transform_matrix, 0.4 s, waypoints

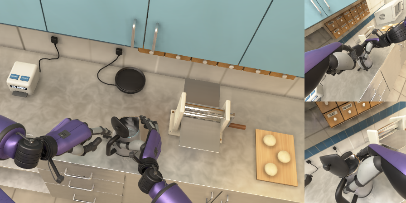R 742 -398 1047, 50 69 -53, 81 -59 0, 165, tips 26 -13 217, 37 177 219, 7 178 219, -22 178 213, -48 174 184. L 560 -237 1174, 13 -22 -97, -85 47 -22, 0, tips 57 -137 165, 50 -193 213, 9 -71 112, -17 -66 103, -38 -65 96. Camera -3 -451 2565, 53 -2 -85, 14 -98 11
right matrix: 0.312 0.810 0.496 0.742 0.426 -0.586 0.689 -0.398 0.849 -0.003 -0.528 1.047; gripper: 0.165; thumb: 0.026 -0.013 0.217; index: 0.037 0.177 0.219; middle: 0.007 0.178 0.219; ring: -0.022 0.178 0.213; little: -0.048 0.174 0.184
left matrix: -0.504 -0.854 0.129 0.560 -0.855 0.471 -0.218 -0.237 0.125 -0.220 -0.967 1.174; gripper: 0.000; thumb: 0.057 -0.137 0.165; index: 0.050 -0.193 0.213; middle: 0.009 -0.071 0.112; ring: -0.017 -0.066 0.103; little: -0.038 -0.065 0.096

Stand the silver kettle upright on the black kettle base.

right matrix: 0.311 0.808 0.500 0.753 0.426 -0.589 0.687 -0.376 0.850 -0.001 -0.527 1.035; gripper: 0.143; thumb: 0.026 0.001 0.217; index: 0.037 0.164 0.219; middle: 0.007 0.166 0.219; ring: -0.022 0.166 0.213; little: -0.048 0.163 0.189
left matrix: -0.504 -0.854 0.131 0.569 -0.854 0.470 -0.222 -0.244 0.128 -0.224 -0.966 1.161; middle: 0.009 -0.070 0.111; ring: -0.018 -0.066 0.103; little: -0.038 -0.066 0.096
